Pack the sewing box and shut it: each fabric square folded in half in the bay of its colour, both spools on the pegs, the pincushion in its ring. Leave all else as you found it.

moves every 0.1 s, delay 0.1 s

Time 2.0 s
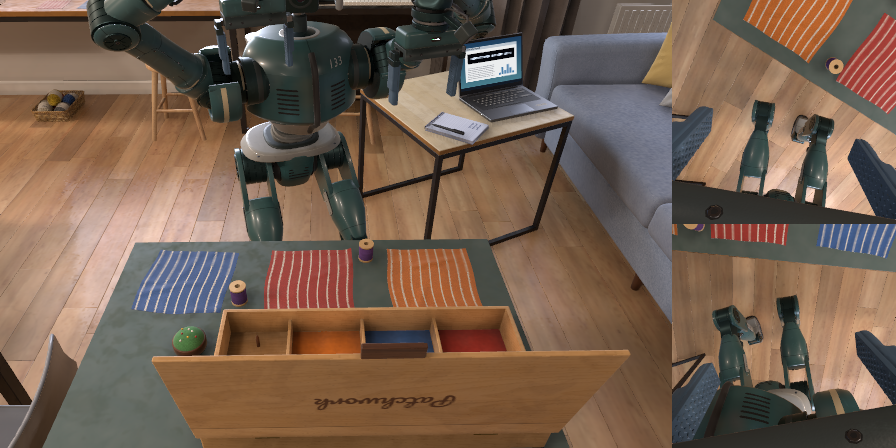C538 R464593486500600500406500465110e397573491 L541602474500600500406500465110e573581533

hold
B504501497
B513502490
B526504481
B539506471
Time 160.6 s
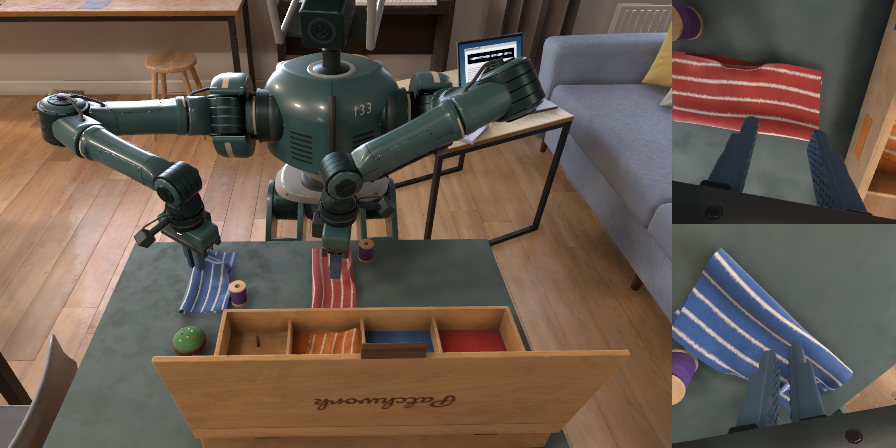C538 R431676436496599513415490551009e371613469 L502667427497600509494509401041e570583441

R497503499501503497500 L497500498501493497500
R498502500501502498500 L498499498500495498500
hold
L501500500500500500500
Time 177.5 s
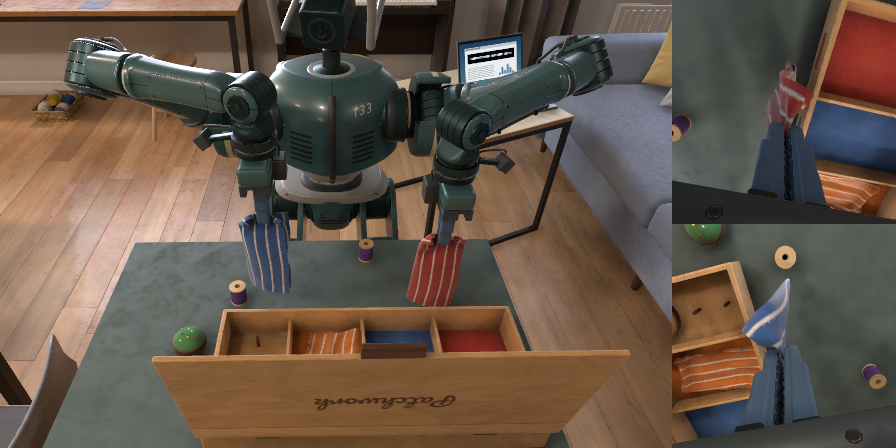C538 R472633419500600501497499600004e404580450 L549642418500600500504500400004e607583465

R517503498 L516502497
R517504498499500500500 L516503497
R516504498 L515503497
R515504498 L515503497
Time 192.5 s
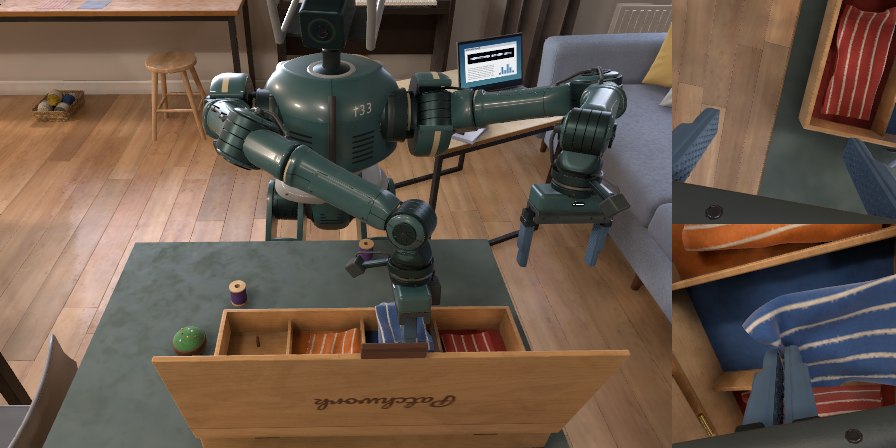C538 R532668380505597477498523597004e466602431 L591640402501598483400500496101e624601478

R501517485496500499500
R501516487496500499500
R501514488497500499500
R500513488497500499500
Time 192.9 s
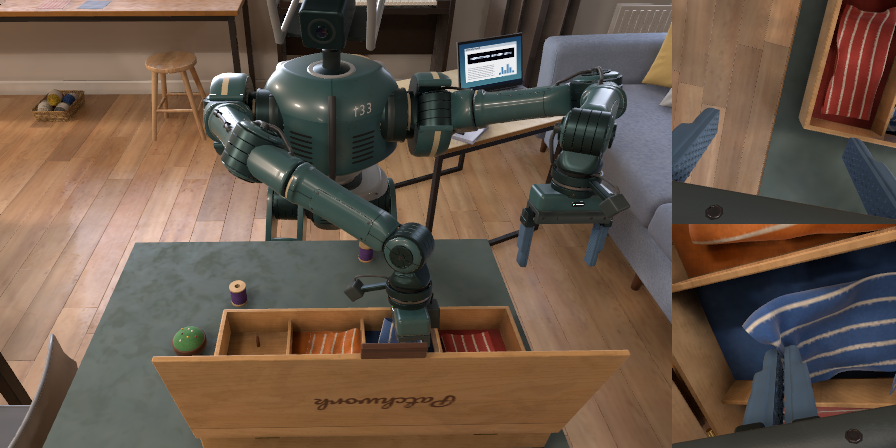C538 R532675374506596472498528596004e468607430 L591640402501598483400500496101e624601478

R500511488e501517497
R500511489498501499500
R500510489498501499500
R500509490497500500500
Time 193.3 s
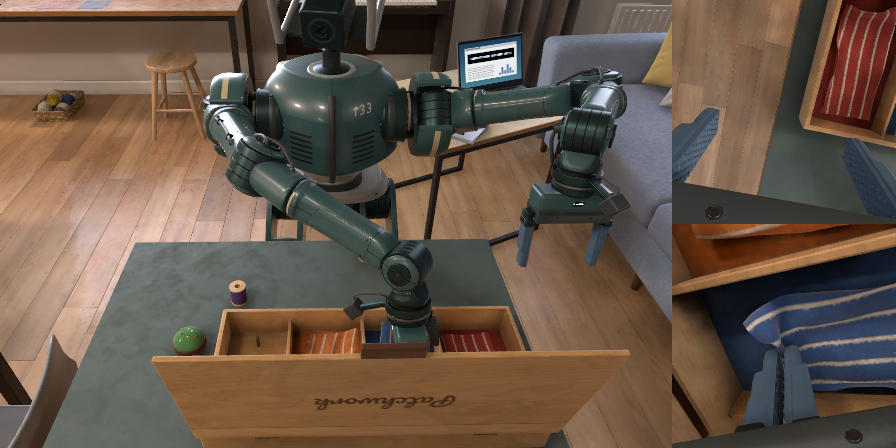C538 R532681369507595469499531595004e469614429 L591640402501598483400500496101e624601478

R501508490
R501507490
R500504494499500499500
hold
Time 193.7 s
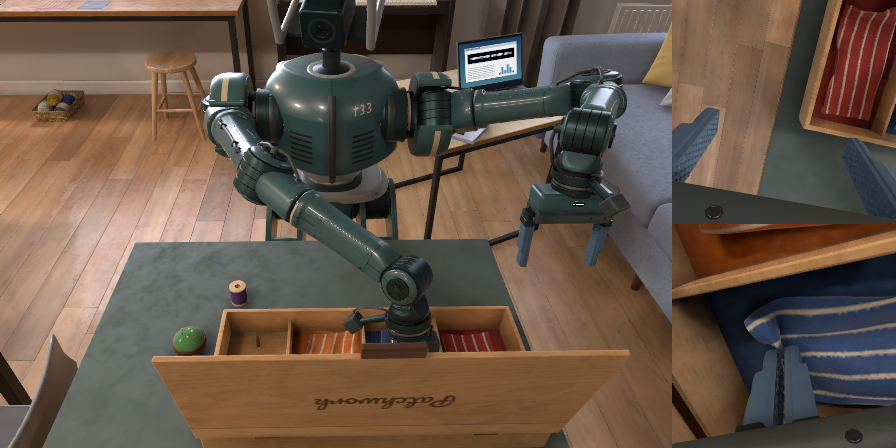C538 R532684365507594467499533594004e472618430 L591640402501598483400500496101e624601478

hold
hold
R500501497502500500515
R500500494504500500517
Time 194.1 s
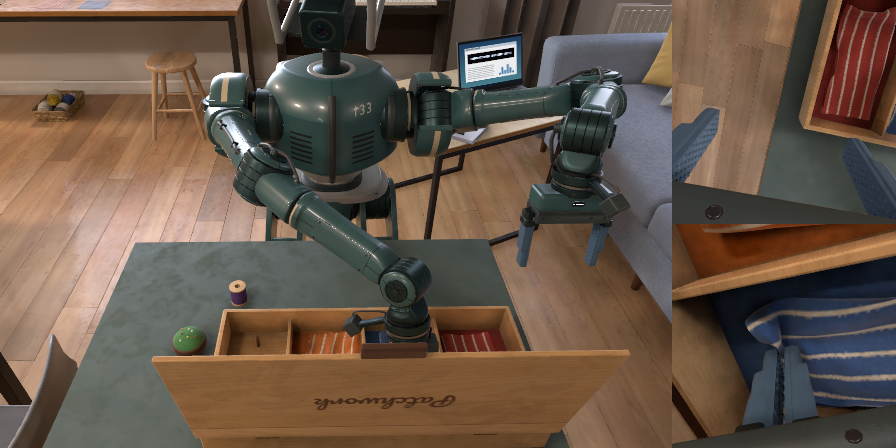C538 R532684364508594466499534594004e471618430 L591640402501598483400500496101e624601478

R500500494
R500499495501500500516
R500499494
R501498494
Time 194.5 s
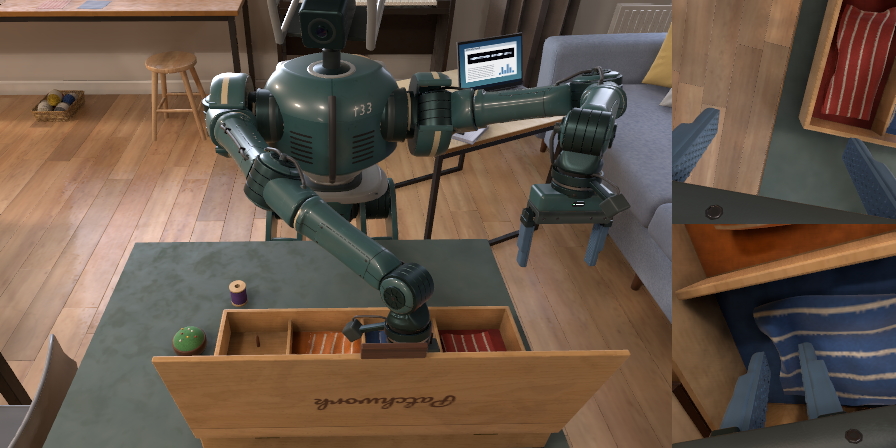C538 R532684362508595470499531595029e475622431 L591640402501598483400500496101e624601478

R501492497
R500485500
R499480501
R500480502
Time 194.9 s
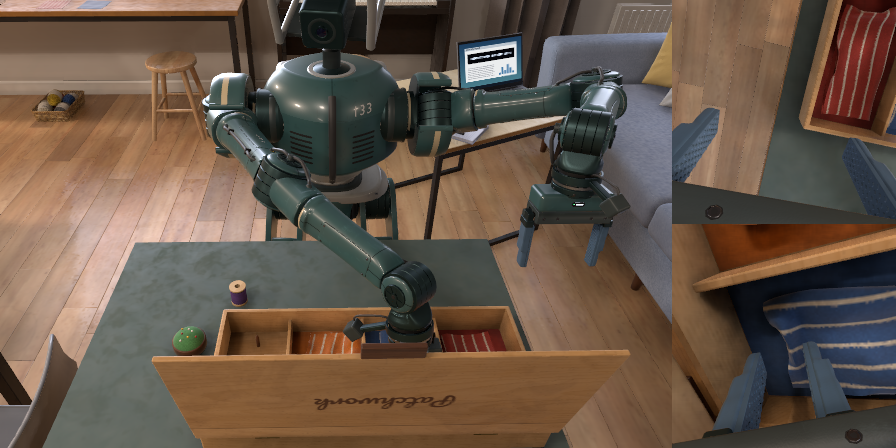C538 R532681361508595470499531595031e478622433 L591640402501598483400500496101e624601478

R500479506500500501504
R501478511501500501507
R502477517503500501500
R503477522504500501505
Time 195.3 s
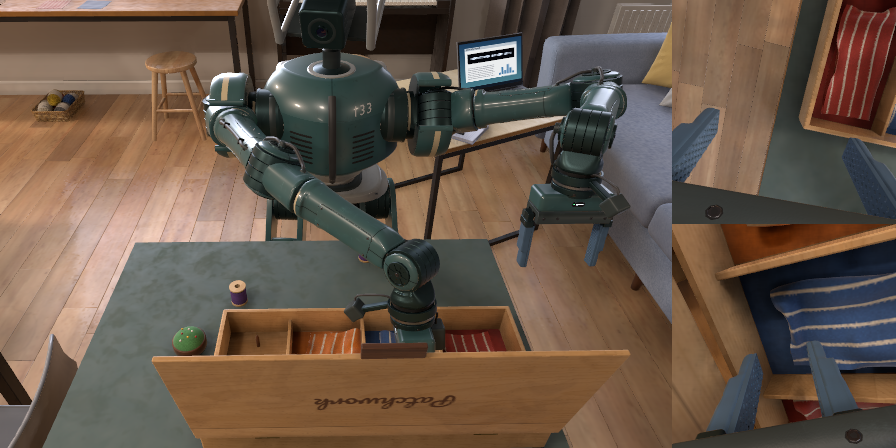C538 R533672363507595470499530595038e474615432 L591640402501598483400500496101e624601478

R504476524505500502500
R504476524505500502505
R504479522505499502500
R504481520505500502504
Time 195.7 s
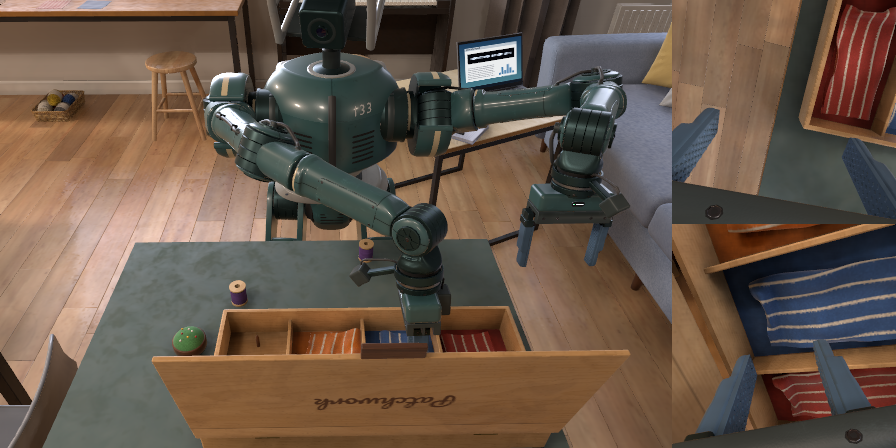C538 R534662373505597476498524597048e472606432 L591640402501598483400500496101e624601478

R504483519505500502500
R504486518505500502503
R503487515505500502500
R503490513504500502500
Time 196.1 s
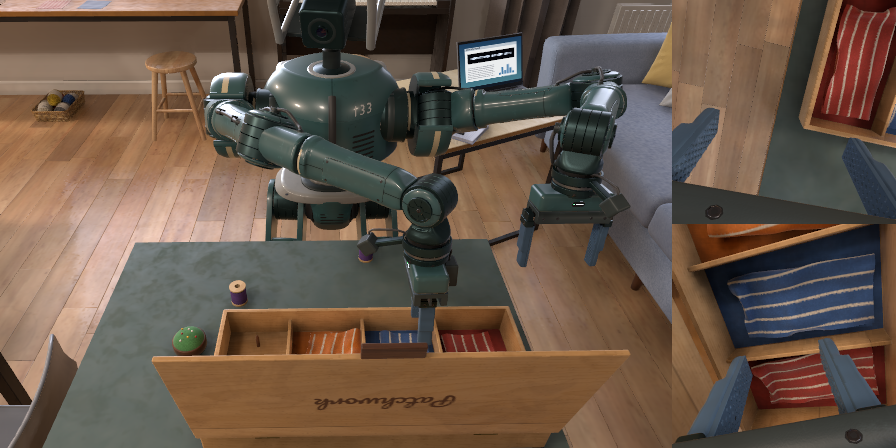C538 R536654381502598482497518598055e473602434 L591640402501598483400500496101e624601478

R502494508
hold
hold
hold
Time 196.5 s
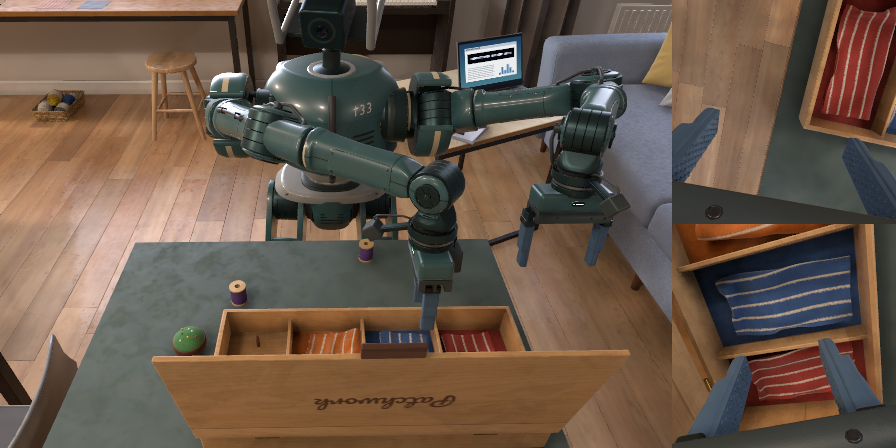C538 R536651384501599486497514599055e475601435 L591640402501598483400500496101e624601478

R499500505502503500500
R498500511503507500504
R497500513502509499500
R497500514502509499500
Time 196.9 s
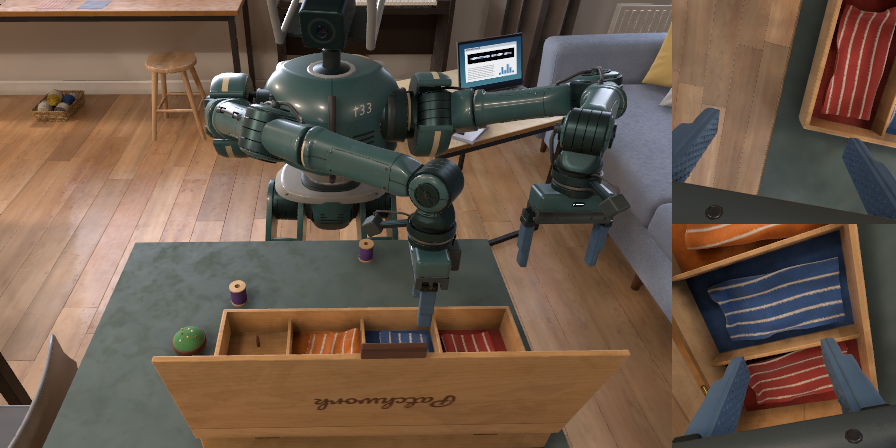C538 R536651387500599488503512599059e474600435 L591640402501598483400500496101e624601478

R497500514503509500500
R498500516503509500500
R497500517503510499500
R496500518503511499500
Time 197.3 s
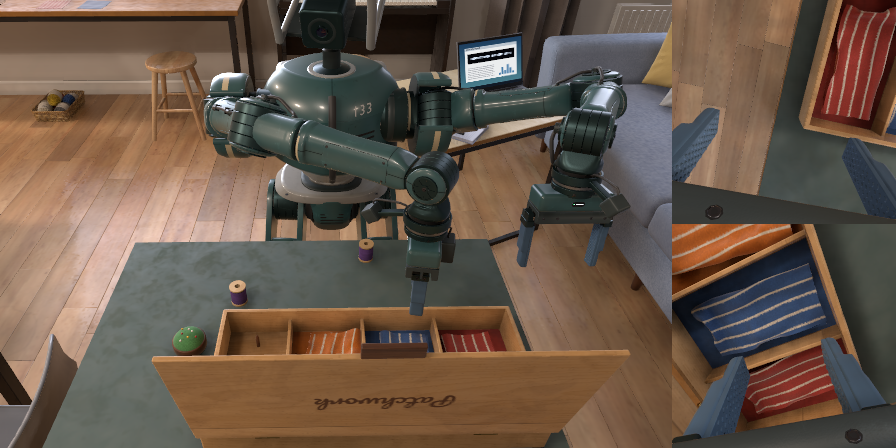C538 R535651394499600492517508598059e470597435 L591640402501598483400500496101e624601478

R496500519503513499500
R496500520503513499500
R495500521503514500500
R494500523503514500500
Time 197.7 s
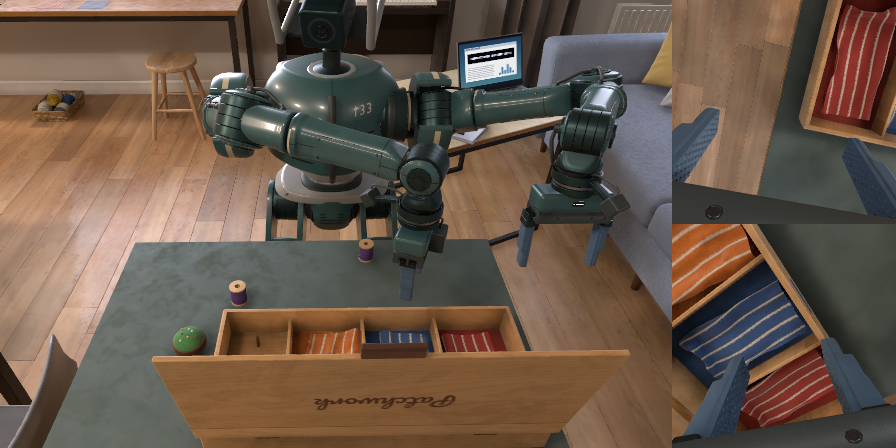C538 R533652402500600496535504594059e465594434 L591640402501598483400500496101e624601478

R494500524503515499500
R494500524502516499500
R494500525502517499500
R493500526502517500500
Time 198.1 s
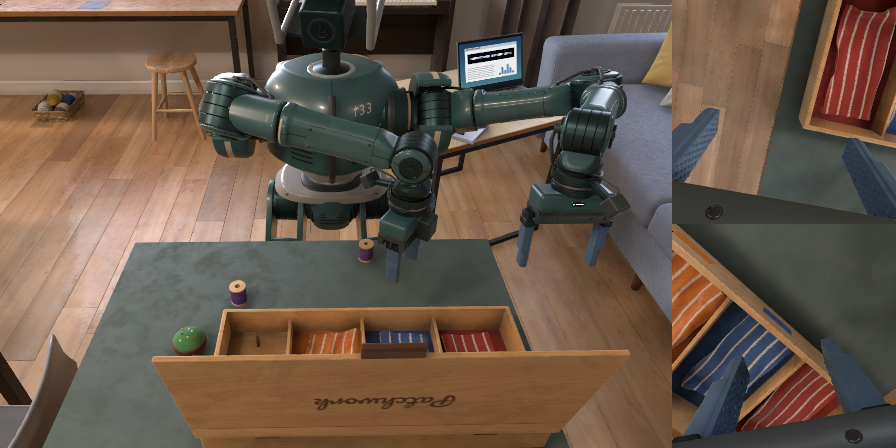C538 R530652412500600499555501583059e459590434 L591640402501598483400500496101e624601478

R493501526501517500500
R493502526500518500500
R492502526500518500500
R491503527501518500500
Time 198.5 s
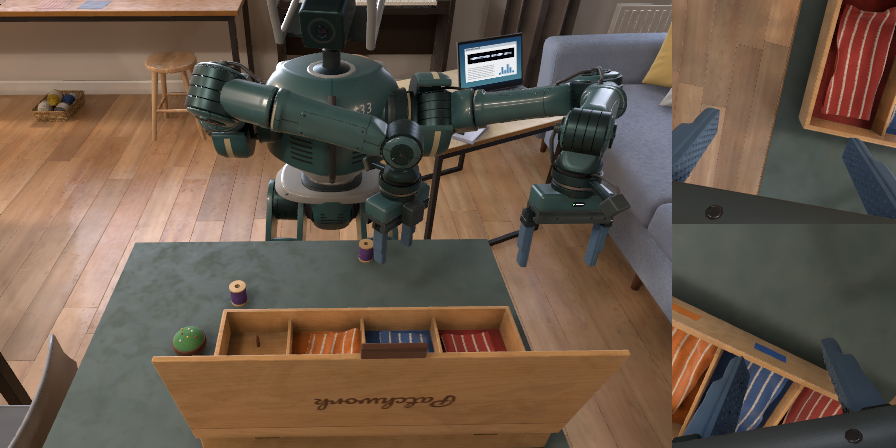C538 R527652423500600500575500566059e455584436 L591640402501598483400500496101e624601478

R492505526501518500500
R492506525500517500500
R492506524500516500500
R492506522500516500500
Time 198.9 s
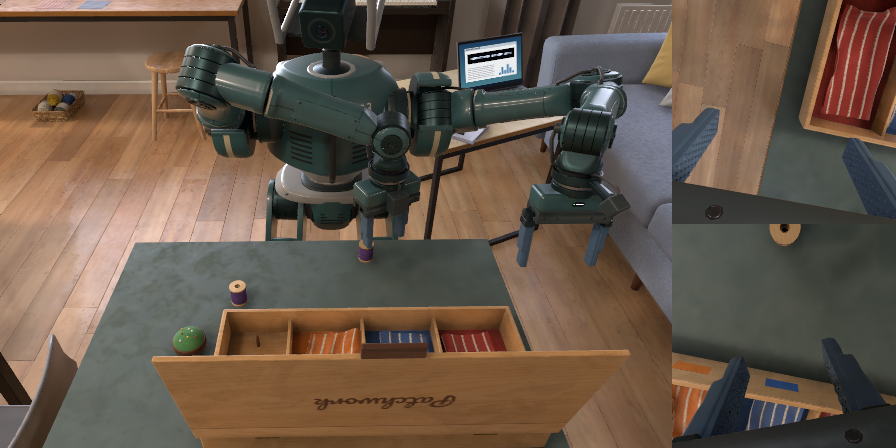C538 R523654434501600500589500545059e452579440 L591640402501598483400500496101e624601478

R493507521500515500500
R494507522501513501500e502489510
R495507521501511501500
R495508519500510500500
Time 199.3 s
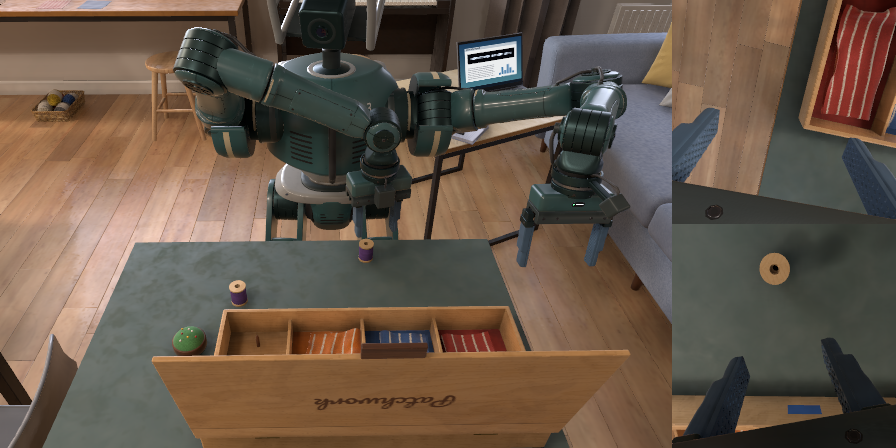C538 R521657443500600500597500526059e451574443 L591640402501598483400500496101e624601478

R495509518500510500500
R496510517500509500500
R497514516500507500500
R497517516500506500500
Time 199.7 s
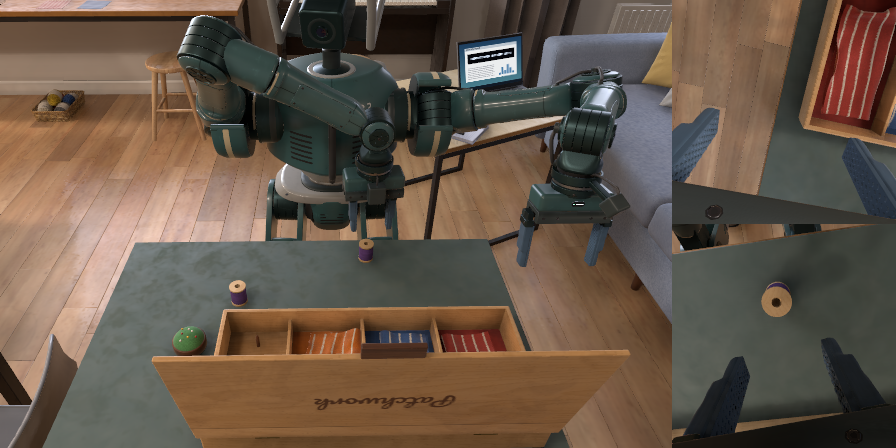C538 R519661451500600500599500512059e452571447 L591640402501598483400500496101e624601478

R497518515500506500500
R498517513500506500500
R499511508
R499504503
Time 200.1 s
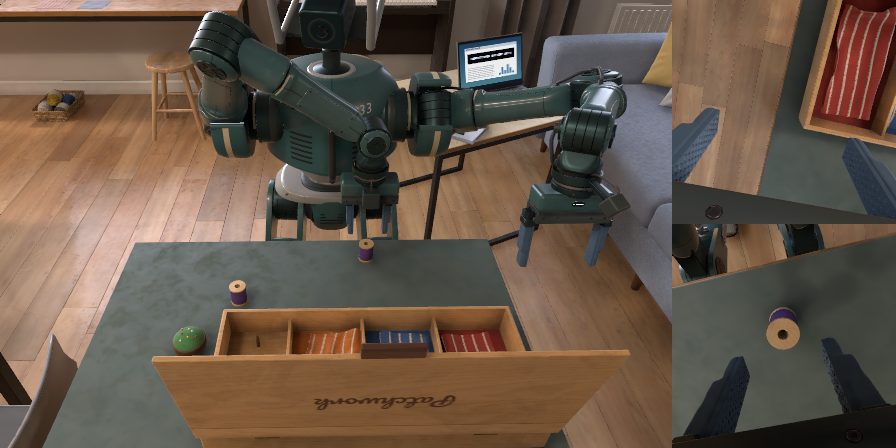C538 R518668456500600500600500504059e456570449 L591640402501598483400500496101e624601478

hold
hold
R501506500500500500503
R501514499500500500494
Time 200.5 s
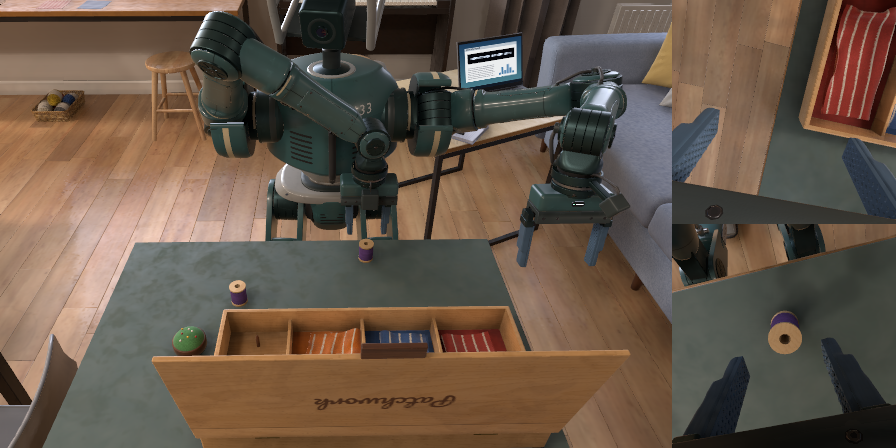C538 R517669457500600500600500504059e457570449 L591640402501598483400500496101e624601478

R501521499
R500525500500500500487
R500526500
R500525500500500500497
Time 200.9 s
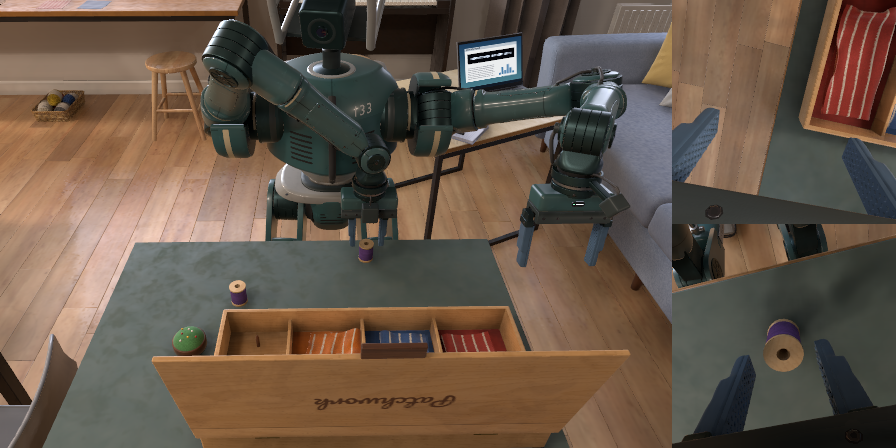C538 R518678456500600500600500504049e462573448 L591640402501598483400500496101e624601478

R501522500
R501518500e509510495
R501510500e503507495
L500500500
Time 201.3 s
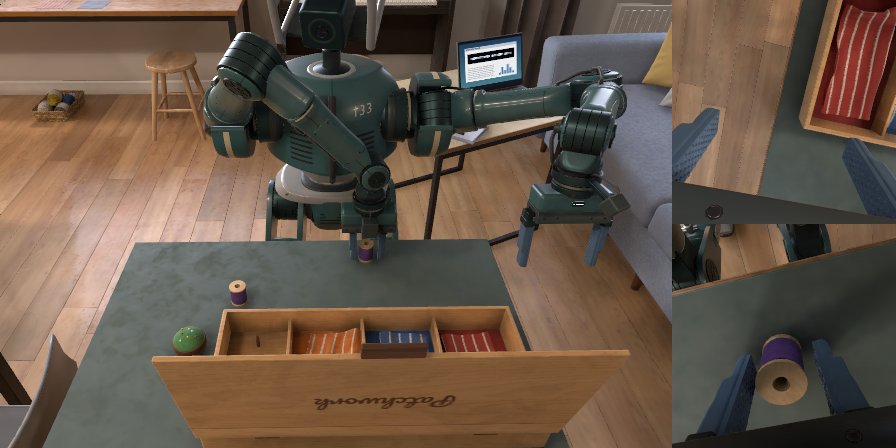C538 R518687456500600500600500504046e467577446 L591640402501598483400500496101e624601478

hold
hold
R499500500500500500496
hold
R500499500500500500496
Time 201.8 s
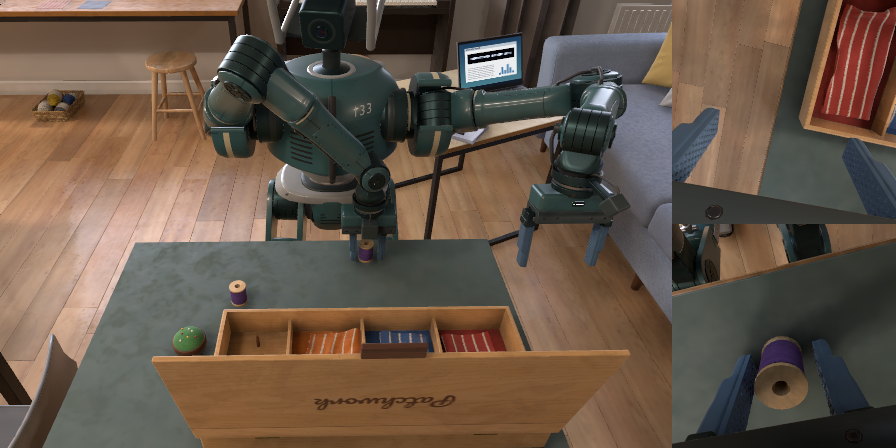C538 R518687457500600500600500504043e467578446 L591640402501598483400500496101e624601478

hold
R500500500500500500496
hold
R500500500500500500496
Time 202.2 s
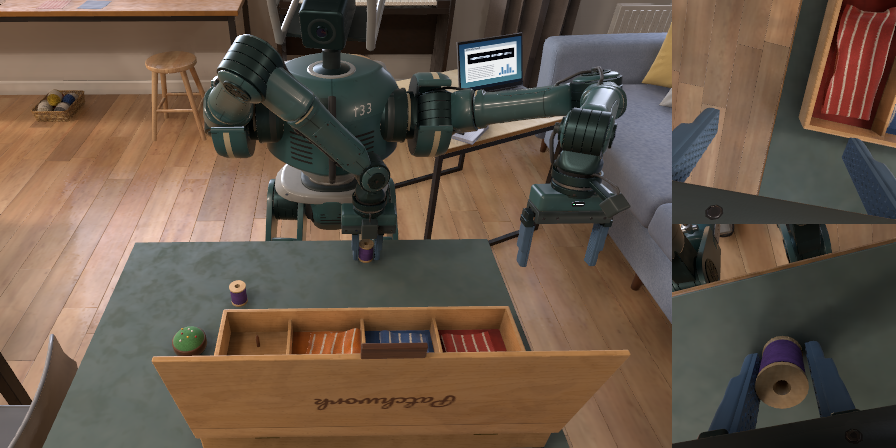C538 R518687456500600500600500504035e467578446 L591640402501598483400500496101e624602478

hold
R500500500500500500496
hold
R500500500500500500496
R500500500500500500505
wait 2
R500490500
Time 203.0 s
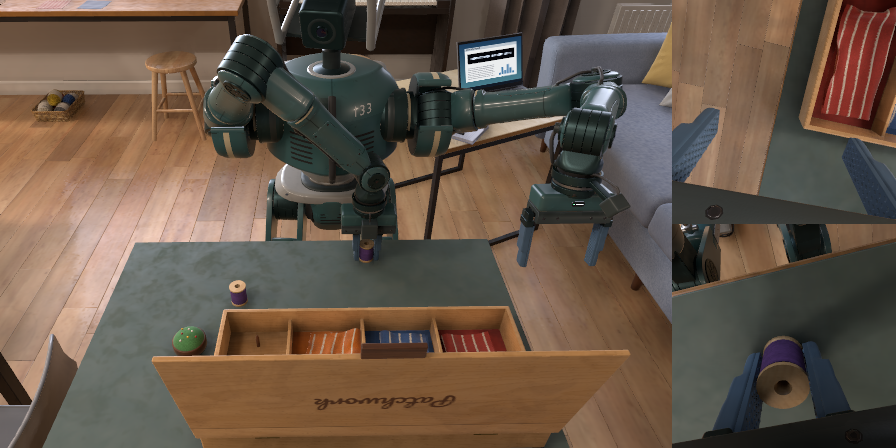C538 R518687456500600500600500504031e467578446 L591640402501598483400500496101e624602478

R500480500
R500476499
R499477499
R499477497
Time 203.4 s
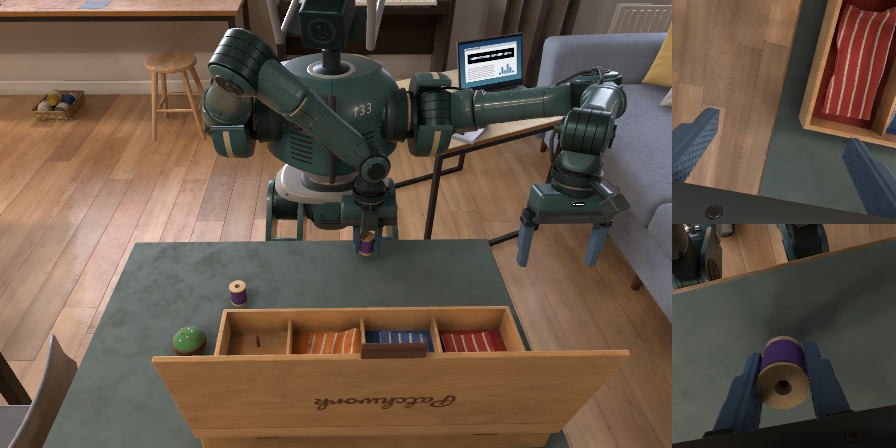C538 R518681456500600499600500504031e463575446 L591640402501598483400500496101e624602478

R496478495
R491478489
R485478483
R481480477 L500500500
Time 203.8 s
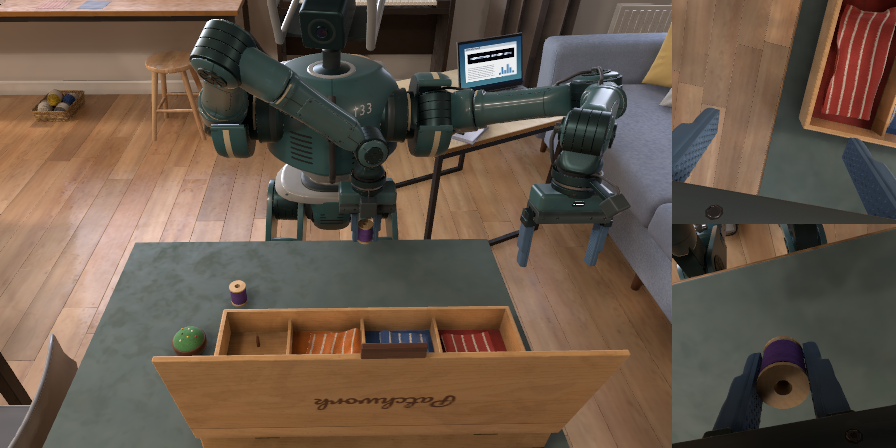C538 R516671454500600499600500504031e455572447 L591640402501598483400500496101e624602478

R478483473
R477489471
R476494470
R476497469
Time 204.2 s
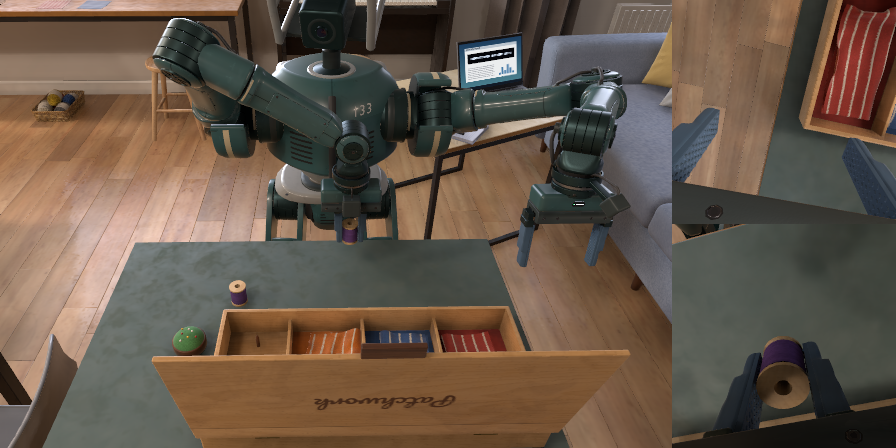C538 R507664443500600500600500504031e442572445 L591640402501598483400500496101e624602478

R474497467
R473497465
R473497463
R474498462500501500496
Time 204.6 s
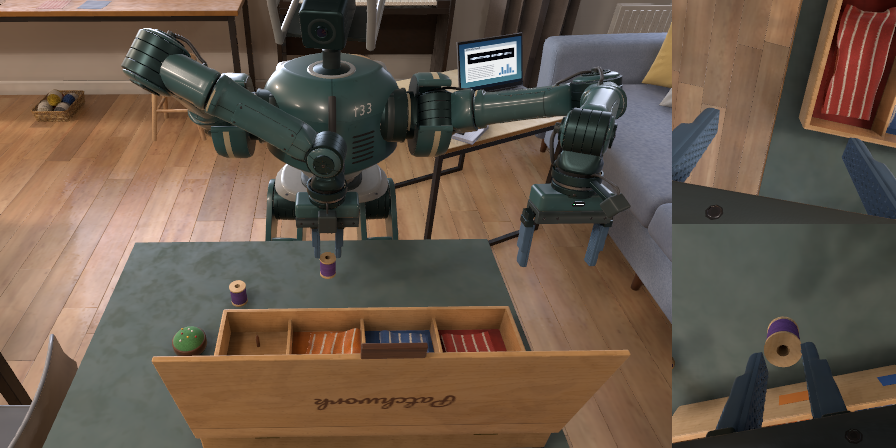C538 R496662429500600500600500504026e430575443 L591640402501598483400500496101e624602478

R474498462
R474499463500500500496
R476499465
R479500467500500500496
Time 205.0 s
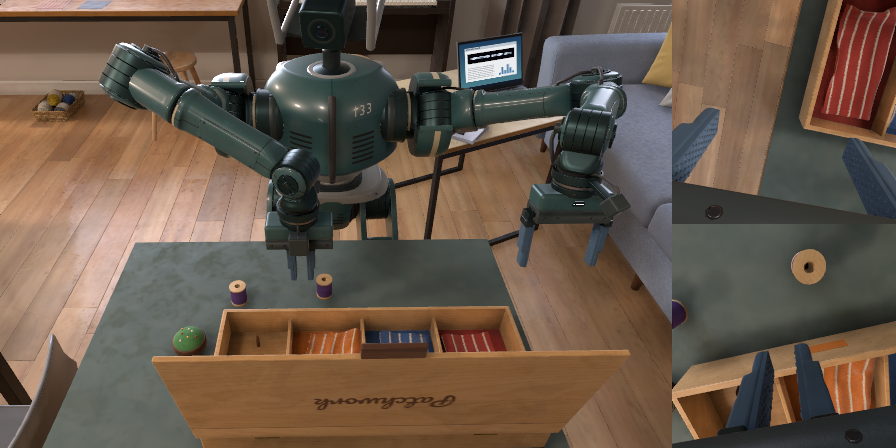C538 R485661413501600500600499503018e421580441 L591640402501598483400500496101e624602478

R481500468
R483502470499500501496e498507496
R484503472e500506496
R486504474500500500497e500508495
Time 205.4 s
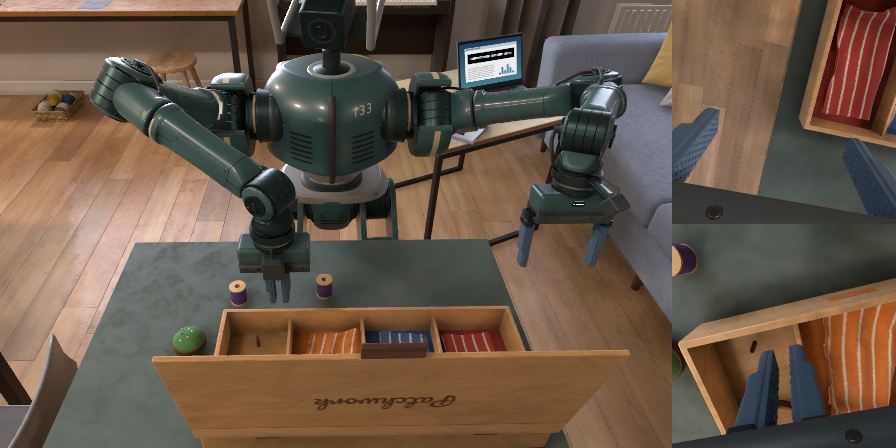C538 R477662399500600500600500503010e418584439 L591640402501598483400500496101e624602478

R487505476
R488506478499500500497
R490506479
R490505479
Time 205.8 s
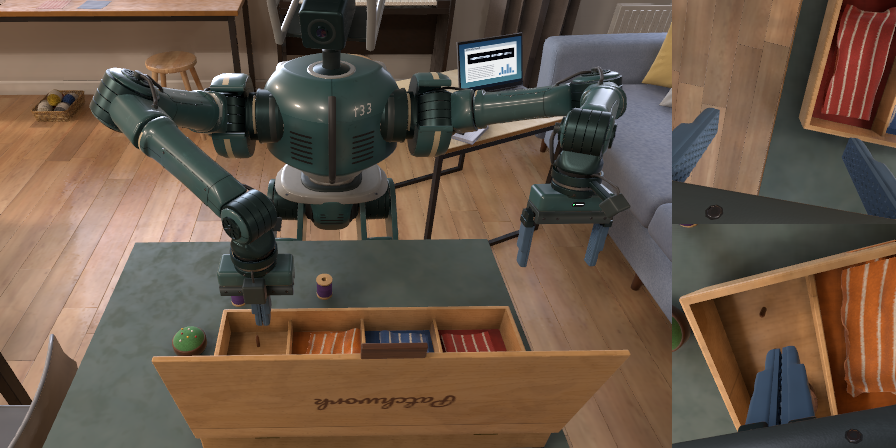C538 R472664389500600500600500503000e417588437 L591640402501598483400500496101e624602478

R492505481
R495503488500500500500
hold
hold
